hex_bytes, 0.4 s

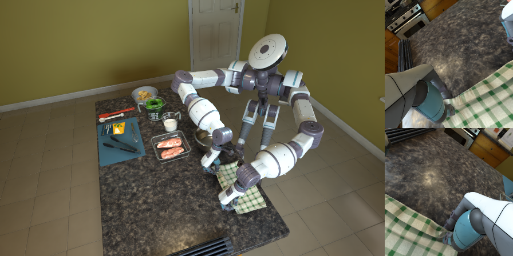R 91 1110 908, 27 96 9, -92 29 -28, 0, tips 20 41 154, 30 61 154, 8 63 155. L 165 1108 687, 27 96 9, 92 -28 27, 0, tips 20 -42 153, 29 -60 154, 8 -62 154. Camera 1156, -2 65 76, 100 3 0

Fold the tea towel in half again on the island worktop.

80DA017D0855807813FFF8008008008008008008008008007F65F17C97A08057FEFFF800800800800800800800800800
